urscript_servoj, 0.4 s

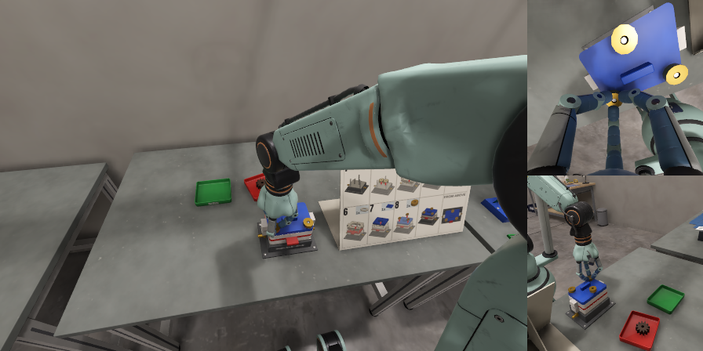R joints -12 0 120 -3 50 167, 349 73 128, 0 0 -100, -89 -45 0, 15, tips 0 -13 144, 11 8 145, -18 7 147. Torso joints 187. Base. Camera 56 187 620, 69 -19 -70, -27 -96 0
servoj([-0.2084, 0.0005, 2.0892, -0.0530, 0.8718, 2.9088])
rq_move(229)
set_thumb([0.000, -0.013, 0.144])
set_index([0.011, 0.008, 0.145])
set_middle([-0.018, 0.007, 0.147])
set_torso([0.187])
set_base([0.000, 0.000, 0.0000])

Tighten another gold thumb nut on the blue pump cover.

servoj([-0.2148, 0.0007, 2.0890, -0.0547, 0.8733, 2.8381])
rq_move(221)
set_thumb([0.000, -0.016, 0.144])
set_index([0.014, 0.010, 0.145])
set_middle([-0.020, 0.009, 0.147])
set_base([0.000, 0.000, 0.0001])
